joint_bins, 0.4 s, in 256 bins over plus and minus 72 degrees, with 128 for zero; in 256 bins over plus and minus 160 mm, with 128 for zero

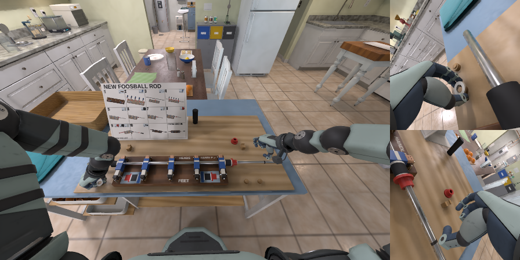R joints 165 42 -6 128 11 0 -53, 441 -291 933, -1 0 -100, 94 35 -1, 24, tips 14 14 91, 14 65 92, 5 36 62, -8 34 55. L joints 133 27 12 123 65 -6 83, 355 404 848, -1 0 -100, 26 -97 0, 21, tips 13 -22 104, 20 -55 105, 5 -55 105, -9 -34 54. Torso joints 679. Base. Camera 133 -2 1411, 68 -2 -74, -2 -100 0

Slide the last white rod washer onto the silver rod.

128 128 128 128 128 128 128 77 128 128 128 128 128 128 128 128 128 128 128 128 131 129 127 129 128 127 126 6 128 128 128 128 129 128 128 129 128 128 128 126 128 128 128 128
